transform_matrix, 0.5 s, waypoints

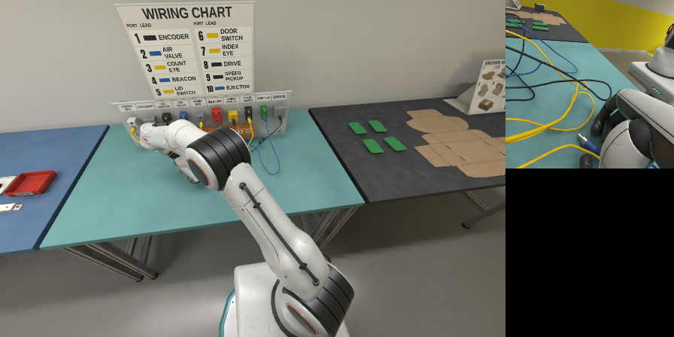R 589 252 852, 32 -19 -93, -62 -78 -5, 24, tips 23 35 155, 23 99 157, 9 62 106, -14 58 93, -31 55 85. Base. Head -8 49. Camera 19 148 1503, 65 -9 -75, -14 -99 0
matrix: 0.716 -0.621 0.320 0.589 -0.592 -0.782 -0.195 0.252 0.371 -0.050 -0.927 0.852; gripper: 0.024; thumb: 0.023 0.035 0.155; index: 0.023 0.099 0.157; middle: 0.009 0.062 0.106; ring: -0.014 0.058 0.093; little: -0.031 0.055 0.085
base: 0.000 0.000 0.000
head: -0.135 0.849

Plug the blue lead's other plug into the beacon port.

matrix: 0.715 -0.621 0.321 0.589 -0.592 -0.782 -0.194 0.252 0.372 -0.052 -0.927 0.861; gripper: 0.023; middle: 0.008 0.062 0.106; little: -0.030 0.055 0.084
head: -0.133 0.849
